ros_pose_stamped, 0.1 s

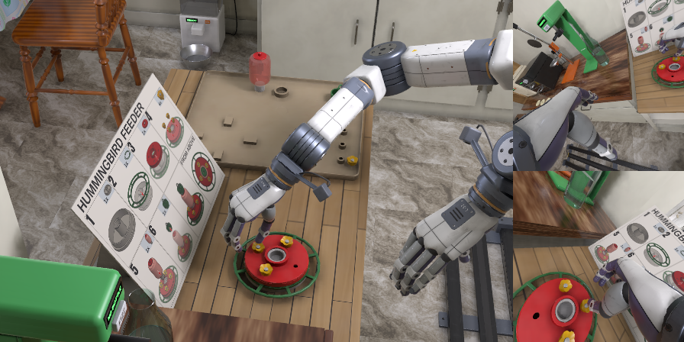R 639 -278 73, 14 1 -99, 98 12 14, 33, tips 16 23 124, 24 71 125, 6 71 126, -10 41 66, -21 39 60. L 457 47 273, 0 0 -100, -100 0 0, 96, tips 15 12 123, 21 -106 124, 4 -106 125, -13 -107 122, -28 -104 102. Base. Camera 958 630 1099, -26 -70 -66, -94 35 0
right_pose: {position: {x: 0.6392, y: -0.2780, z: 0.0725}, orientation: {x: 0.660, y: 0.748, z: 0.049, w: 0.048}}
right_gripper: {position: 0.0330}
right_thumb: {thumb_x: 0.0157, thumb_y: 0.0230, thumb_z: 0.1244}
right_index: {index_x: 0.0235, index_y: 0.0713, index_z: 0.1250}
right_middle: {middle_x: 0.0064, middle_y: 0.0708, middle_z: 0.1256}
right_ring: {ring_x: -0.0102, ring_y: 0.0406, ring_z: 0.0658}
right_little: {little_x: -0.0212, little_y: 0.0389, little_z: 0.0597}
left_pose: {position: {x: 0.4566, y: 0.0469, z: 0.2727}, orientation: {x: -0.707, y: 0.707, z: 0.000, w: 0.000}}
left_gripper: {position: 0.0960}
left_thumb: {thumb_x: 0.0150, thumb_y: 0.0120, thumb_z: 0.1231}
left_index: {index_x: 0.0211, index_y: -0.1057, index_z: 0.1242}
left_middle: {middle_x: 0.0040, middle_y: -0.1062, middle_z: 0.1253}
left_ring: {ring_x: -0.0126, ring_y: -0.1069, ring_z: 0.1215}
left_little: {little_x: -0.0282, little_y: -0.1044, little_z: 0.1022}
base: {forward: 0.0000, left: 0.0000, turn_left: 0.000}

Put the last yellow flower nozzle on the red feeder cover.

right_pose: {position: {x: 0.6392, y: -0.2780, z: 0.0780}, orientation: {x: 0.660, y: 0.748, z: 0.049, w: 0.048}}
right_gripper: {position: 0.0326}
right_thumb: {thumb_x: 0.0154, thumb_y: 0.0228, thumb_z: 0.1244}
right_index: {index_x: 0.0240, index_y: 0.0720, index_z: 0.1250}
right_middle: {middle_x: 0.0064, middle_y: 0.0707, middle_z: 0.1257}
right_ring: {ring_x: -0.0103, ring_y: 0.0407, ring_z: 0.0656}
right_little: {little_x: -0.0209, little_y: 0.0389, little_z: 0.0597}
left_pose: {position: {x: 0.4568, y: 0.0466, z: 0.2725}, orientation: {x: -0.707, y: 0.707, z: 0.000, w: 0.000}}
